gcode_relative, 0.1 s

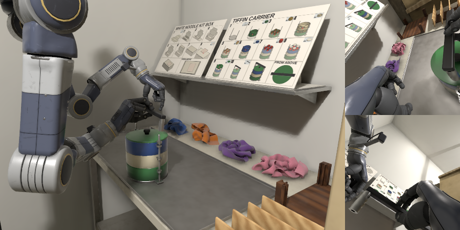R 403 24 1047, 99 -4 -12, 12 -2 99, 7, tips 15 35 125, 23 57 125, 6 58 125, -10 43 56, -22 41 51. L 510 171 1022, 0 0 -100, -64 77 0, 21, tips 16 -22 124, 16 -72 126, 6 -43 74, -10 -40 66, -21 -39 59. Base. Camera -9 -741 1240, 54 81 -23, 83 -55 0

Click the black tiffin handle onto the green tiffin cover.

T1 G91 G1 X-2.3 Y4.8 Z-1.7 A-0.5 B-1.8 C0.7 S0.0
T2 G91 G1 X0.0 Y0.0 Z0.0 A0.0 B0.0 C0.0 S21.6
